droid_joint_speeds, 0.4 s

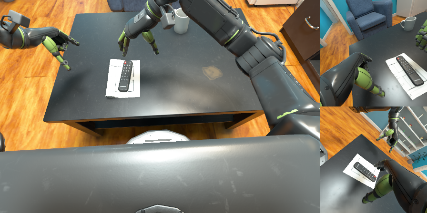R joints 70 16 -58 88 84 -80 -25, 463 48 158, 0 0 -100, 1 100 0, 96, tips 15 -12 123, 21 106 124, 4 106 125, -13 106 122, -28 104 102. L joints 25 51 -2 112 66 -84 27, 473 300 150, -2 -35 -94, -100 6 0, 72, tips 15 12 123, 15 -105 124, 6 -43 74, -10 -40 66, -21 -39 60. Torso joints 10. Camera 80 -2 526, 40 -2 -92, -6 -100 0

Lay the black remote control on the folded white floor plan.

done
